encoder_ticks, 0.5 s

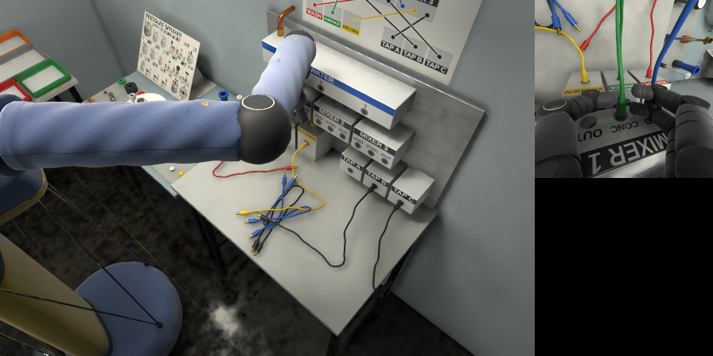R joints 84 41 -101 82 -57 7 38, 897 -223 1020, 11 33 -94, -10 94 32, 19, tips 0 -22 158, 15 20 160, -15 19 160. Torso joints 925. Base. Camera 254 -969 1961, 35 49 -80, 76 -64 -6
3006,2512,898,2984,1398,2131,2478,19,0,-22,158,15,20,160,-15,19,160,925,0,0,2048

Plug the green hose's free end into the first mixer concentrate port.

3003,2512,899,2983,1398,2128,2486,15,0,-22,159,15,16,160,-15,14,160,925,0,0,2048
